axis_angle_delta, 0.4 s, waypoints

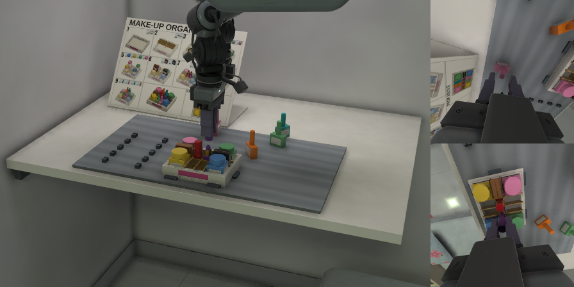R 215 87 125, 0 0 -100, 89 -46 0, 19. L 460 28 109, -1 0 -100, -93 37 1, 32. Base. Camera -1319 312 767, 90 -14 -40, -14 -99 3

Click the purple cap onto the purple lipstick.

right position: 0.0 0.1 -0.6; rotation: 0.75 -0.65 0.11 0.2; gripper: 0.0
left position: 0.0 -0.1 0.0
base: 0.0 0.0 0.0
